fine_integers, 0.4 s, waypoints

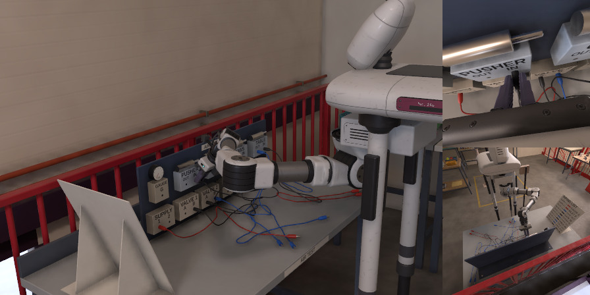R 823 35 175, 64 0 -76, 1 -100 0, 12. Base. Camera -360 1350 824, 61 -74 -29, -78 -62 -4
82319,3523,17486,-29495,-131,-10781,1244,0,0,0

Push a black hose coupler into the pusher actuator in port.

82269,3542,17353,-29344,-136,-11197,2844,29,71,-1
